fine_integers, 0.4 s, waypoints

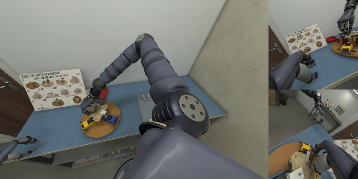R 504 -164 129, 0 -1 -100, 50 87 -1, 21, tips 15 28 124, 24 65 125, 7 65 126, -10 41 66, -22 40 58. L 613 144 101, -1 -47 -88, -68 65 -34, 20, tips 15 -30 124, 21 -64 126, 4 -64 125, -12 -65 122, -27 -67 110. Base. Head -55 46. Camera 96 -66 661, 40 -58 -72, -82 -57 0
50363,-16378,12912,8121,30301,-181,2134,1453,2827,12446,2360,6472,12530,663,6451,12562,-971,4060,6572,-2174,3993,5803,61262,14403,10076,10466,-26884,6656,1981,1511,-2956,12440,2097,-6440,12555,407,-6436,12498,-1245,-6473,12168,-2747,-6682,10959,0,0,0,-9679,7981

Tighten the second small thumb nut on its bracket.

50250,-16432,12865,1496,31341,-165,2141,1468,2821,12449,2358,6414,12529,670,6438,12566,-972,4065,6614,-2086,3893,5958,61253,14333,10091,10467,-26888,6649,1942,1509,-2965,12440,2093,-6408,12562,408,-6403,12522,-1249,-6530,12173,-2739,-6750,10955,2,0,-2,-9673,7982
